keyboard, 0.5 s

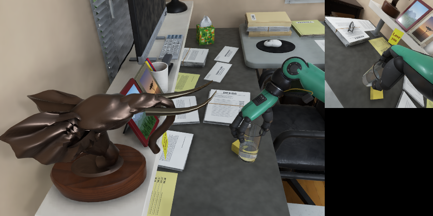R 268 662 666, 0 100 0, -97 0 -24, 65, tips 21 13 153, 30 98 154, 6 99 154. Camera 844, -5 61 79, 100 8 0

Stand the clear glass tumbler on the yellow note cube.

> d3 w42 e2 x15
